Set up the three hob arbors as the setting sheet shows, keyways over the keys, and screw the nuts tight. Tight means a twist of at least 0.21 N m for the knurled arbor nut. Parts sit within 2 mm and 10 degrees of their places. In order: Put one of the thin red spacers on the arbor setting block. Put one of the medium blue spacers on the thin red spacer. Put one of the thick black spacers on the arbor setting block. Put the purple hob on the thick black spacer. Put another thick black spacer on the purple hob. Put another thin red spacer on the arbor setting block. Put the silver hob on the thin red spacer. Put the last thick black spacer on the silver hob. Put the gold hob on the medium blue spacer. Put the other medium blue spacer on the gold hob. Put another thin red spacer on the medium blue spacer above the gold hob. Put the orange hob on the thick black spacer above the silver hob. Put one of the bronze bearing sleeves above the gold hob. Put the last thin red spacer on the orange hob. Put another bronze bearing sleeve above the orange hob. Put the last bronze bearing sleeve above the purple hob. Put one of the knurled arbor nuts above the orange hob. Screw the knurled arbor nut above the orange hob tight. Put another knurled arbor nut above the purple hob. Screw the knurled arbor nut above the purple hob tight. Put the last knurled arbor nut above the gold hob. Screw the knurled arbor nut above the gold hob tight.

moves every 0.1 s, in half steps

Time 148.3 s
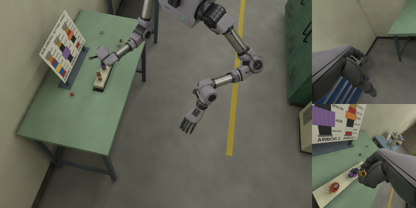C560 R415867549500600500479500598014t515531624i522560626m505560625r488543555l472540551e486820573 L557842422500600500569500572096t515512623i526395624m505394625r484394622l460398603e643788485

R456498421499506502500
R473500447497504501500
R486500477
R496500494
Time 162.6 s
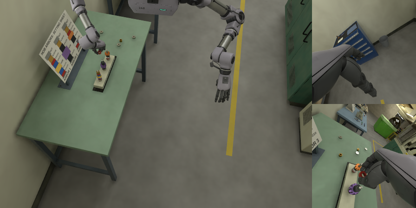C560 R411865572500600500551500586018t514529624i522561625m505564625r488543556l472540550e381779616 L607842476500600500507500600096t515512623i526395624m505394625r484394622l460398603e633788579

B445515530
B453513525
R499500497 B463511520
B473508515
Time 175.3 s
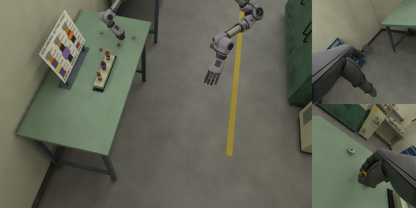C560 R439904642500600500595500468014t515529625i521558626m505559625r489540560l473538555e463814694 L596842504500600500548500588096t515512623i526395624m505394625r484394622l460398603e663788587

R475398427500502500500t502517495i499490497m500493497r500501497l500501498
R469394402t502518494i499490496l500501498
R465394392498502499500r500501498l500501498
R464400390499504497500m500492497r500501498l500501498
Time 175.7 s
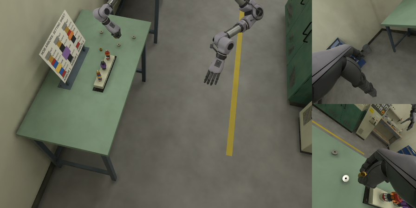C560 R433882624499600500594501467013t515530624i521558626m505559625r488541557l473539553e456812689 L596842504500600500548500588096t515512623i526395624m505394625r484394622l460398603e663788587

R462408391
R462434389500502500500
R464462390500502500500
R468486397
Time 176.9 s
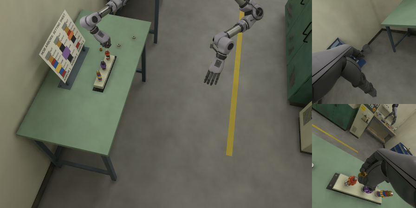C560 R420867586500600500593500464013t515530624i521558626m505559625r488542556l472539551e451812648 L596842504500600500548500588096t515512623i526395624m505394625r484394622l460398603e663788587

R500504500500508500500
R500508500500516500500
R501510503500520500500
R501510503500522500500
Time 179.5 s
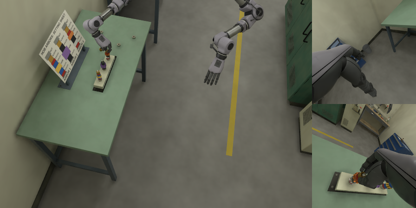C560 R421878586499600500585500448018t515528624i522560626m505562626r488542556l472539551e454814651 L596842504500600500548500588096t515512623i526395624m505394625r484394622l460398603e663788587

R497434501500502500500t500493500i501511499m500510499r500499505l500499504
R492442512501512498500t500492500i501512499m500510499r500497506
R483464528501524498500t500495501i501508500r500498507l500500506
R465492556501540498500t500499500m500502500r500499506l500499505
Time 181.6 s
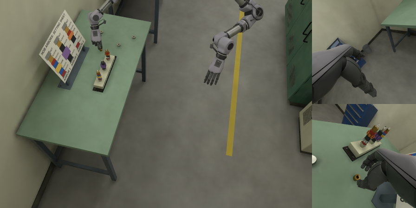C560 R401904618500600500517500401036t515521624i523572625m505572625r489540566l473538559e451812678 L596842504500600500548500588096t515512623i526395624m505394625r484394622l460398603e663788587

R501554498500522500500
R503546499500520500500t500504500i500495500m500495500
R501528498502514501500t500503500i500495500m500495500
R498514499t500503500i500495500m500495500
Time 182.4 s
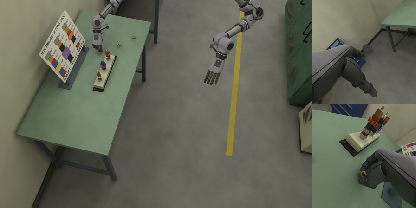C560 R401914617500600500502500400017t515528624i522561626m505560626r489540566l473538559e453814671 L596842504500600500548500588096t515512623i526395624m505394625r484394622l460398603e663788587

R500500500t501503499i500499499m500498499
Rt501510497i500496498m500496497r500500499l500500498
Rt502516495i500494497m500494496r500500497
Rt501517495i499492498m500493497l500500497
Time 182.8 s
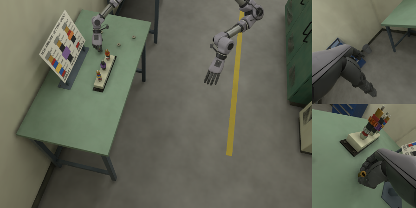C560 R401914617500600500502500400014t515530624i522560625m505559625r489540565l473538558e453814671 L596842504500600500548500588096t515512623i526395624m505394625r484394622l460398603e663788587

R500492500i499492497m500492497r500500497
R500480500r500500497l500500498
R499452496500498500500i499491497l500500498
R503426484500496500500r500500497l500500498
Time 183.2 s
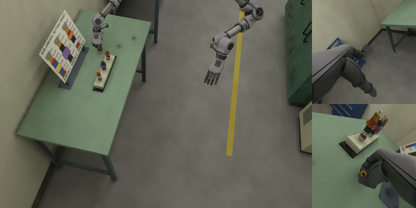C560 R401909617500600500503500400014t515530624i522559625m505559625r489540561l473538556e454814676 L596842504500600500548500588096t515512623i526395624m505394625r484394622l460398603e663788587

R510408457500490500500
R518400430500482500500r500501497l500501498
R522398406500476500500
R525398397501472498500
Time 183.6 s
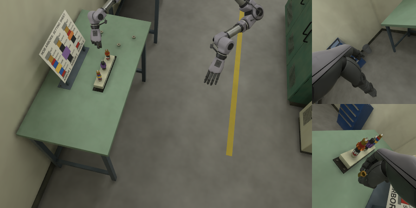C560 R404889604499600500514500401014t515530624i522559625m505559625r488541558l473539553e454813680 L596842504500600500548500588096t515512623i526395624m505394625r484394622l460398603e663788587

R527398389499470497500i499492497r500501499l500501498
R527406391500470500500
R527430391500470500500
R527454391501470498500r500501499l500501499
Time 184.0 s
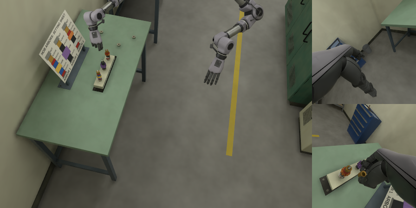C560 R410870581499600500535500406014t515530624i522559625m505559625r488542557l472539551e453815662 L596842504500600500548500588096t515512623i526395624m505394625r484394622l460398603e663788587

R524478399501474498500
R521490410500476500500
R516498438500482500500
R509500465500490500500
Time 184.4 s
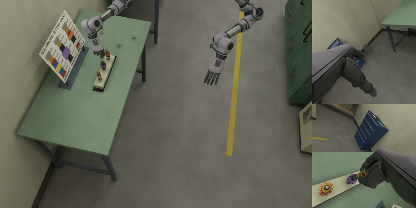C560 R414867563500600500551500414014t515530624i522559625m505559625r488542556l472540551e455812640 L596842504500600500548500588096t515512623i526395624m505394625r484394622l460398603e663788587

R504502489
R501500496
hold
hold
hold
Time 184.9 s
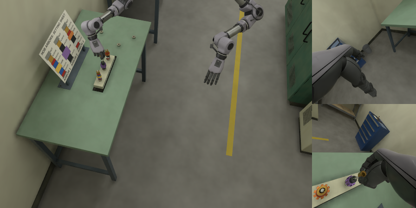C560 R415867561500600500552500415014t515530624i522559625m505559625r488542556l472540551e455811638 L596842504500600500548500588096t515512623i526395624m505394625r484394622l460398603e663788587

R500504500500506500500
R500508500500512500500
R502512501500516500500
R501510498498516499500
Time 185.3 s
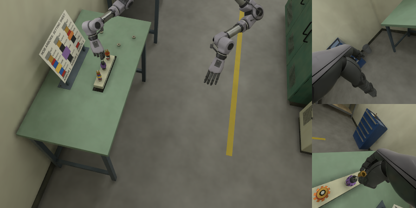C560 R415869561500600500546500411014t515530624i522559625m505559625r488542556l472540551e456812639 L596842504500600500548500588096t515512623i526395624m505394625r484394622l460398603e663788587

R501510498500512500500
R500510500500506500500
R502516501
R500520500
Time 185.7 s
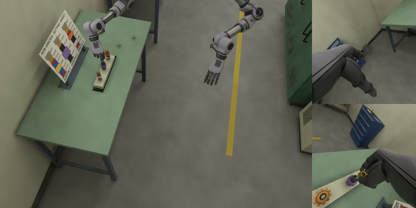C560 R415871561500600500541500409014t515530624i522559625m505559625r488542556l472540551e457813640 L596842504500600500548500588096t515512623i526395624m505394625r484394622l460398603e663788587

R500520500
R500520500
R500526500
R500530500
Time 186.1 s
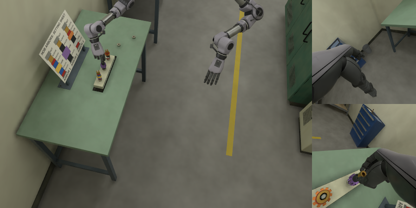C560 R415876561500600500541500409014t515530624i522559625m505559625r488542556l472540551e457813638 L596842504500600500548500588096t515512623i526395624m505394625r484394622l460398603e663788587

R500524500
R500514500
R500510500
R500510500
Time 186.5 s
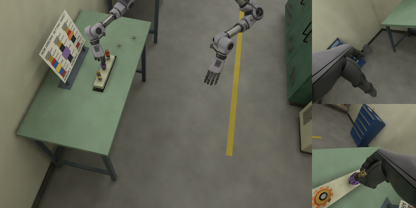C560 R415880561500600500541500409014t515530624i522559625m505559625r488542556l472540551e457812637 L596842504500600500548500588096t515512623i526395624m505394625r484394622l460398603e663788587

hold
hold
hold
Rt501508498i500496499m500496498
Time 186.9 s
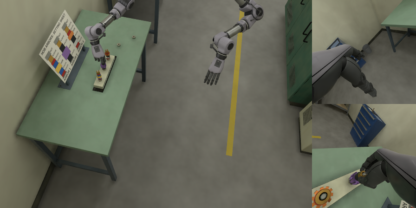C560 R415881561500600500541500409014t515530624i522559625m505559625r488542556l472540551e457812637 L596842504500600500548500588096t515512623i526395624m505394625r484394622l460398603e663788587

Rt500499500i500499500m500499500
Ri500501500m500501500
R500498500
R500488500t500500499i500501500m500501500
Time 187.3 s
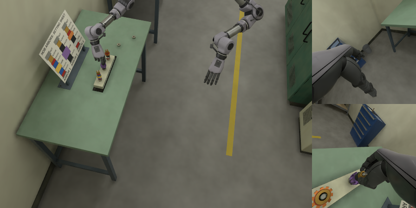C560 R415880561500600500541500409017t515528624i522561625m505560625r488542556l472540551e457812637 L596842504500600500548500588096t515512623i526395624m505394625r484394622l460398603e663788587

R500474500t500501500i500499500m500499500
R500450500t500498500i500503500m500503500
R501432504t500494501i501508500m500509500r500499503l500499502
R507438517500494500500t500489500i501512500m500513499r500498506l500499504
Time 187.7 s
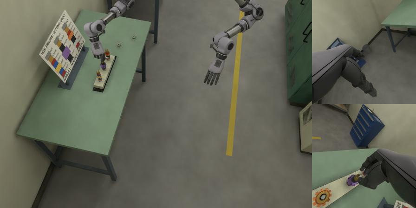C560 R415871561500600500541500409022t515526624i522563625m505563625r488542556l472540551e457813640 L596842504500600500548500588096t515512623i526395624m505394625r484394622l460398603e663788587

R518464535500488500500t500489500i501512500m500513500r500498508l500499504
R536484564501482498500t500494500i501508500m500508500l500499505
R547496589501476498500r500500504l500499504
R555502602501474498500l500499504
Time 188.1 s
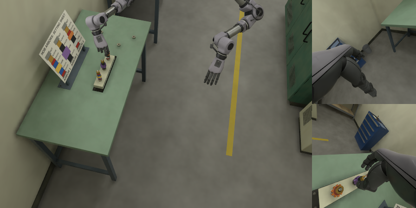C560 R422866573500600500551500414044t514517624i523575625m505576625r489540564l473538557e458817654 L596842504500600500548500588096t515512623i526395624m505394625r484394622l460398603e663788587

R559502605500472500500t501501500r500500502
R559502605501472498500
R560502608501472498500
R556502606501474498500
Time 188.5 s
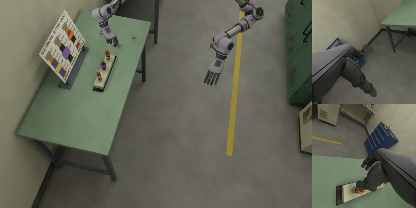C560 R434866595499600500567500426043t515517624i523576625m505576625r489540566l473538559e459816678 L596842504500600500548500588096t515512623i526395624m505394625r484394622l460398603e663788587

R558504607501474498500
R558512607501474498500
R559524605501474498500
R559554605501472498500
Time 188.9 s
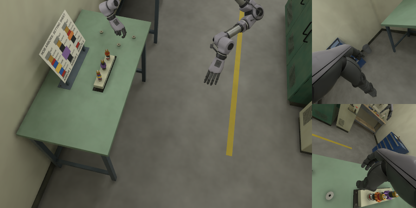C560 R446868617499600500580500440043t515517624i523576625m505576625r489540566l473538559e459808702 L596842504500600500548500588096t515512623i526395624m505394625r484394622l460398603e663788587

R557582604501474498500
R557602604501474498500
R558608607500474500500
R556604600500474500500
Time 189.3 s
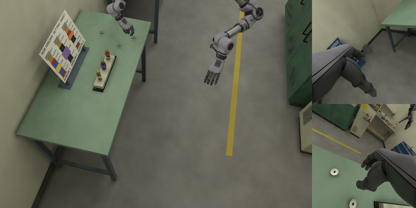C560 R458887639500600499590500456043t515517624i523576625m505576625r489540566l473538559e470807711 L596842504500600500548500588096t515512623i526395624m505394625r484394622l460398603e663788587

R550596592502476501500
R536568564502484501500
R520536536502490501500
R506514514
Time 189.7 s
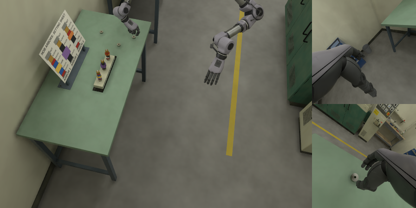C560 R466902653500600500595500468043t515517624i523576625m505576625r489540566l473538559e480810712 L596842504500600500548500588096t515512623i526395624m505394625r484394622l460398603e663788587

hold
hold
hold
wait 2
R501508498
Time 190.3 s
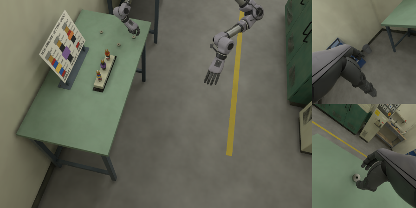C560 R466903654500600500595500468043t515517624i523576625m505576625r489540566l473538559e481810712 L596842504500600500548500588096t515512623i526395624m505394625r484394622l460398603e663788587

R501520498t500502500i500498500m500498500
R503540499t500505500i500495500m500495500
R501552498
R500548500t500504500i500495500m500495500
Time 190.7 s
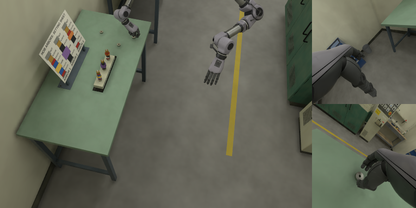C560 R466910653500600500595500468036t515521624i523572625m505572625r489540566l473538559e483814707 L596842504500600500548500588096t515512623i526395624m505394625r484394622l460398603e663788587

R500528500t500504500i500495500m500495500
R499514502t500504500i500495500m500495500
Rt500504500i500495500m500495500
Rt500504500i500495500m500495500
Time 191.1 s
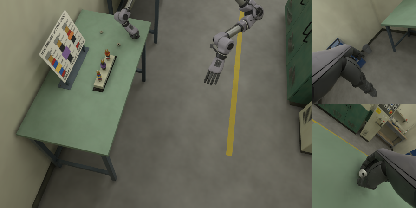C560 R466914653500600500595500468026t515525624i522566625m505566625r489540566l473538559e483816704 L596842504500600500548500588096t515512623i526395624m505394625r484394622l460398603e663788587

Rt500504500i500495500m500495500
Rt500503499i500498499m500499499
Rt500510497i500496498m500497498r500500498l500500499
Rt501516496i500494498m500494497r500500497l500500497
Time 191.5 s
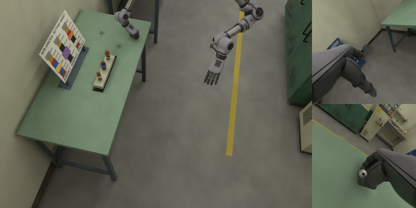C560 R466914653500600500595500468023t515526624i522565625m505565625r489540565l473538559e484816704 L596842504500600500548500588096t515512623i526395624m505394625r484394622l460398603e663788587

Rt501518495i499492498m500492497
R501498498t502516496r500500497
R501490498t502516496i499491498m500491497r500500497l500500498
R501474498l500500498
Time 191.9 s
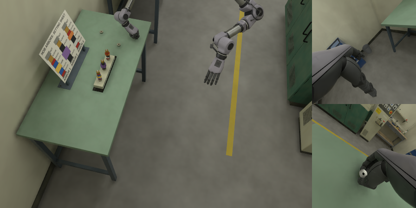C560 R466913653500600500595500468022t515527624i522564625m505564625r489540561l473538555e484815704 L596842504500600500548500588096t515512623i526395624m505394625r484394622l460398603e663788587

R494442494m500492497r500500497l500500498
R483412480500498500500l500501498
R463392450498496499500
R446386420498494499500r500501497l500501498
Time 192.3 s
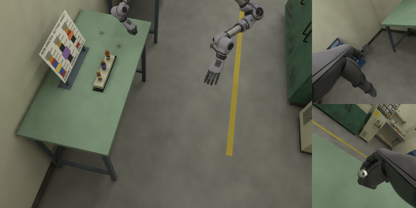C560 R462894646499600500595500470022t515527624i522564625m505564625r489540559l473539553e477810711 L596842504500600500548500588096t515512623i526395624m505394625r484394622l460398603e663788587

R433384401501492498500
R429386395501492498500
R427394394500492500500r500501499l500501499
R430414398500492500500
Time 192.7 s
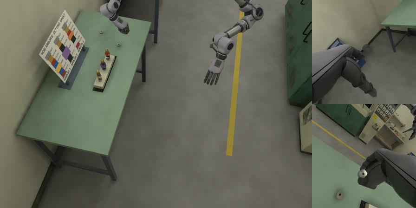C560 R447872625500600500597500476022t515527624i522564625m505564625r488542556l472540552e461810700 L596842504500600500548500588096t515512623i526395624m505394625r484394622l460398603e663788587

R427444393500492500500
R429476395500492500500
R431494396500492500500
R432498398500492500500
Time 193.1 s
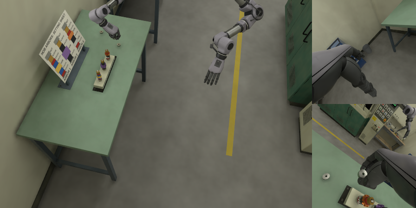C560 R432867604500600500598499481022t515527624i522564625m505564625r488542556l472540551e456816672 L596842504500600500548500588096t515512623i526395624m505394625r484394622l460398603e663788587

R431500400502492501500
R437500408501492503500
R456500433
R476500463499496502500
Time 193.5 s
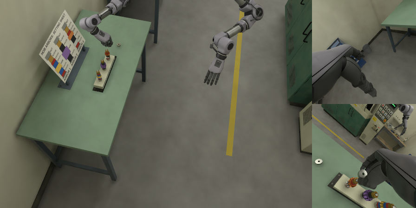C560 R421866587501600500599499486022t515527624i522564625m505564625r488542556l472540551e452811644 L596842504500600500548500588096t515512623i526395624m505394625r484394622l460398603e663788587

R492502487
hold
hold
hold
hold
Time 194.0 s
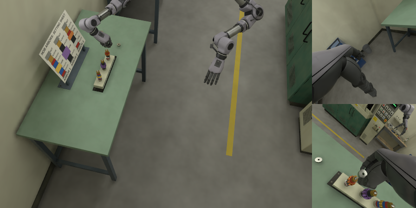C560 R420867586500600500599500487022t515527624i522564625m505564625r488542556l472540551e452810641 L596842504500600500548500588096t515512623i526395624m505394625r484394622l460398603e663788587

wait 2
R498508499
R498518499
R498522499
R500520500t503516495i499491497r500501500l500500499
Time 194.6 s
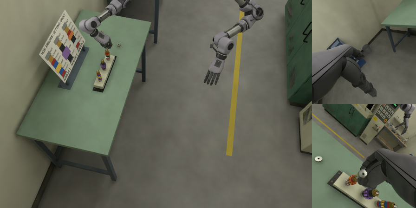C560 R420870586500600500599500487022t515527624i522564625m505564625r488542556l472540551e452810640 L596842504500600500548500588096t515512623i526395624m505394625r484394622l460398603e663788587

R498520499
R500520500
R500514500
R500508500
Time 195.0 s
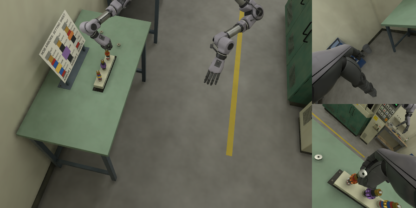C560 R420874586500600500599500487022t516527624i522564625m505564625r488543556l472540550e452810638 L596842504500600500548500588096t515512623i526395624m505394625r484394622l460398603e663788587

R500508500
R500508500
hold
hold
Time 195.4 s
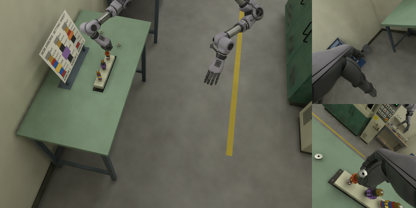C560 R420875586500600500599500487022t516527624i522564625m505564625r488543556l472540550e452809638 L596842504500600500548500588096t515512623i526395624m505394625r484394622l460398603e663788587

hold
R500502500
R500504500500504500500
R501504498500524500500
R500504500500550500500
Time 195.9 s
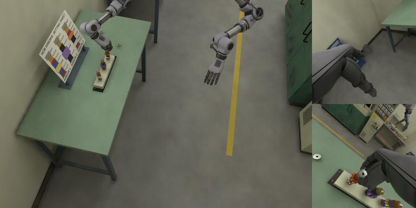C560 R420876586500600500598500480022t516527624i522564625m505564625r488543556l472540550e453810639 L596842504500600500548500588096t515512623i526395624m505394625r484394622l460398603e663788587

R498504499500580500500
R498502499500600500500
R499502502497612501500
R500502500497614501500
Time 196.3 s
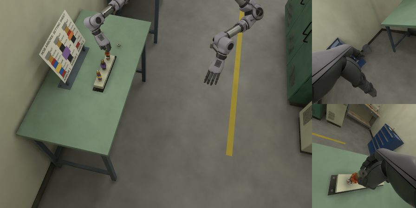C560 R420876586500600501565501424022t516527624i522565625m505564625r488543556l472540550e455816660 L596842504500600500548500588096t515512623i526395624m505394625r484394622l460398603e663788587

R500502500497614501500t500516496m500493498
R498502499498614499500
R498502499497614501500
R498502499499612502500
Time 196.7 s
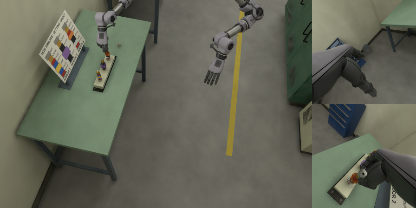C560 R420876585501600500489500401022t515527624i522564625m505564625r488543556l472540550e469822673 L596842504500600500548500588096t515512623i526395624m505394625r484394622l460398603e663788587

R497502501499612502500
R497502501501612503500
R497502501501614503500
R497502501501614503500
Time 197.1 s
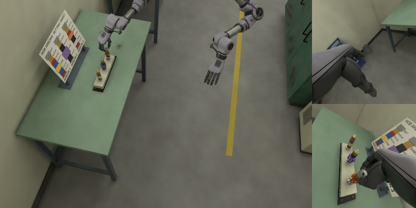C560 R420876585502600499421501439022t515527624i522564625m505564625r488543556l472540550e488826665 L597842504500600500548500588096t515512623i526395624m505394625r484394622l460398603e663788587

R497502501503612503500
R497502501504612501500
R499502502502612501500
R499502502502612501500t503517496
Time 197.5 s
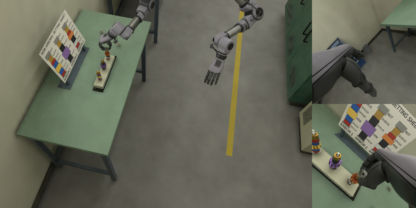C560 R420876585501600498401501515022t514526624i522564625m505564625r488543556l472540550e493825648 L596842504500600500548500588096t515512623i526395624m505394625r484394622l460398603e663788587

R499502502504614501500
R499502502504612499500
R501502503504594499500
R501502503503568499500t503513496i500494498m500495498
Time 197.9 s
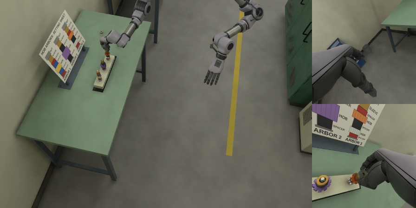C560 R419876586500600499438501578022t514526624i522563625m505563625r488543556l472540550e485819631 L596842504500600500548500588096t515512623i526395624m505394625r484394622l460398603e663788587

R499502502503540499500t501505499i500498499m500498499
Rt500499500i500501500m500501500
hold
Ri500501500m500501500
